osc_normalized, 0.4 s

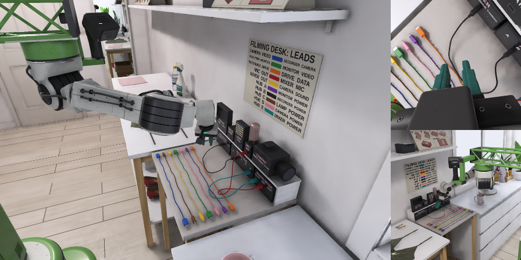R 841 42 926, 21 37 -91, 87 -50 0, 24. Base. Camera 473 -799 1492, 30 82 -48, 94 -35 -1

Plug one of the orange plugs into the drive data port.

[-0.075, 0.274, -0.158, 0.005, 0.003, 0.377, 0.49, 0.000, 0.000, 0.000]
